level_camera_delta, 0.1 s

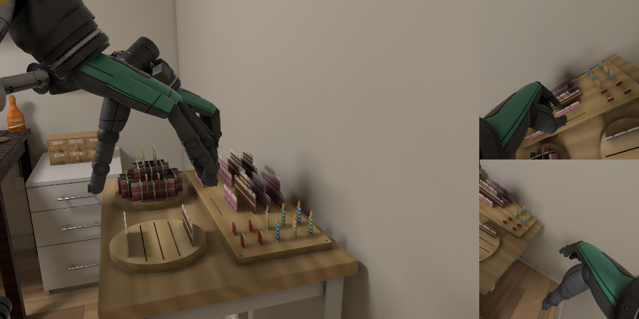R -98 141 417, 0 100 0, 95 0 30, 96, tips 15 -12 123, 21 106 124, 4 106 125, -13 107 122, -28 104 102. L -76 213 801, 6 100 0, -92 6 -38, 4, tips 15 -33 124, 15 -61 126, 7 -43 74, -10 -40 66, -22 -39 59. Base. Camera 355, 0 28 96, 100 1 0

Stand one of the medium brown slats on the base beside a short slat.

R500500500 L540503535501500498499t500500500i500499500m500500500r500500500l500500500 B500500500
